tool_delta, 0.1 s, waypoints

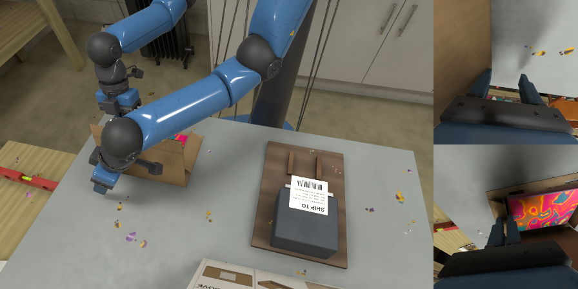R -264 564 458, -1 96 -27, 97 -6 -23, 11. L -287 565 311, -49 86 13, -25 0 -97, 59. Base. Camera 1385, -2 81 58, 100 3 0

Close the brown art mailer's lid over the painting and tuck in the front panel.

R503500512497500501497 L509503522498500500501 B500500500
